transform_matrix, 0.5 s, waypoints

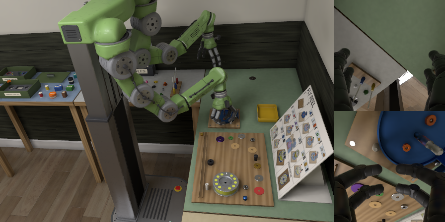R 448 92 37, 12 -14 -98, 77 64 1, 19, tips 18 -18 130, 18 17 130, -18 18 130, -18 -17 130. L 333 486 178, 0 0 -100, 70 -71 0, 126, tips 18 74 147, 18 -74 147, -18 -74 147, -18 74 147. Base. Camera 538 -1178 1041, -24 78 -58, 97 21 -12
right matrix: -0.624 0.771 0.124 0.448 0.758 0.637 -0.141 0.092 -0.188 0.006 -0.982 0.037; gripper: 0.019; thumb: 0.018 -0.018 0.130; index: 0.018 0.017 0.130; middle: -0.018 0.018 0.130; ring: -0.018 -0.017 0.130
left matrix: 0.712 0.703 0.001 0.333 0.703 -0.712 -0.004 0.486 -0.003 0.003 -1.000 0.178; gripper: 0.126; thumb: 0.018 0.074 0.147; index: 0.018 -0.074 0.147; middle: -0.018 -0.074 0.147; ring: -0.018 0.074 0.147
base: 0.000 0.000 0.000

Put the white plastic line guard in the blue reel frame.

right matrix: -0.955 0.281 0.096 0.419 0.280 0.960 -0.026 -0.106 -0.099 0.002 -0.995 0.043; gripper: 0.022; thumb: 0.018 -0.019 0.131; index: 0.018 0.019 0.130; ring: -0.018 -0.019 0.131
left matrix: 0.712 0.703 0.000 0.333 0.703 -0.712 -0.002 0.485 -0.002 0.002 -1.000 0.179
